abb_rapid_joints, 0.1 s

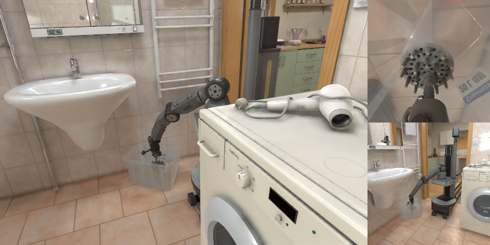R joints 25 115 -32 37 -127 -36 95, 457 -311 169, 0 0 -100, 47 -89 0, 0. Torso joints 216. Camera 303 1185 1115, -4 -92 -39, -100 6 -4
MoveAbsJ [25.0,115.4,-31.6,37.0,-127.1,-36.3,95.2], vmax, fine, tool0;
g_MoveTo 0.0;
Set_torso [216.3];

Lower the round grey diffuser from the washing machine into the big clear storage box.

MoveAbsJ [24.3,113.8,-31.5,39.8,-125.7,-35.9,93.4], vmax, fine, tool0;
Set_torso [191.9];
